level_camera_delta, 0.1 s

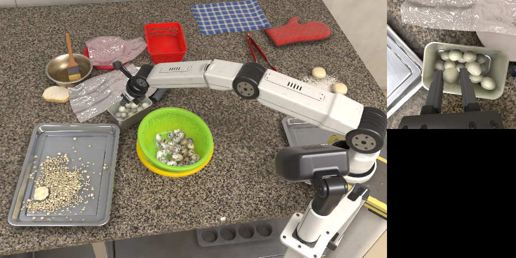R -182 1032 1008, -41 87 29, 58 0 82, 22. Camera 1134, 4 76 65, 100 -5 0

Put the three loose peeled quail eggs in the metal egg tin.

R500505500500500500498
